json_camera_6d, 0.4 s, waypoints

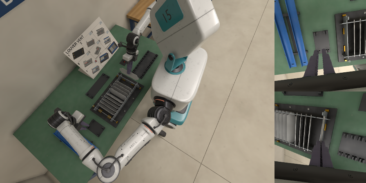R -63 -148 939, -13 66 74, 53 -59 62, 2. L -327 221 775, 7 38 92, 54 -79 28, 13. Base. Camera 929, -7 -38 -92
{"right": {"position": [-0.063, -0.148, 0.939], "rotation": [-0.841, -0.469, 0.271, 0.526, -0.585, 0.618], "gripper": 0.002}, "left": {"position": [-0.327, 0.221, 0.775], "rotation": [-0.838, -0.478, 0.264, 0.541, -0.791, 0.285], "gripper": 0.013}, "base": [0.000, 0.000, 0.000]}

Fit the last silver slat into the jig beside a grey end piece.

{"right": {"position": [-0.086, -0.101, 0.960], "rotation": [-0.842, -0.473, 0.261, 0.516, -0.561, 0.647], "gripper": 0.000}, "left": {"position": [-0.327, 0.221, 0.775], "rotation": [-0.838, -0.478, 0.263, 0.541, -0.792, 0.283], "gripper": 0.013}, "base": [0.000, 0.000, 0.000]}
